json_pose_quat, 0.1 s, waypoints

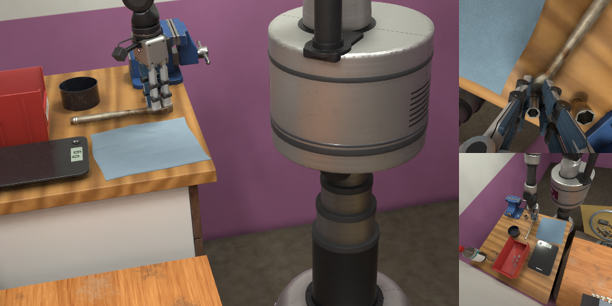R 412 153 38, -2 -5 -100, 90 -43 1, 18. Camera -617 1329 731, 51 -71 -48, -83 -55 -6
{"arm": {"position": [0.412, 0.153, 0.038], "rotation": [0.017, 0.845, 0.533, -0.020], "gripper": 0.018}}

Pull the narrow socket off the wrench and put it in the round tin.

{"arm": {"position": [0.412, 0.153, 0.036], "rotation": [0.022, 0.843, 0.537, -0.032], "gripper": 0.000}}
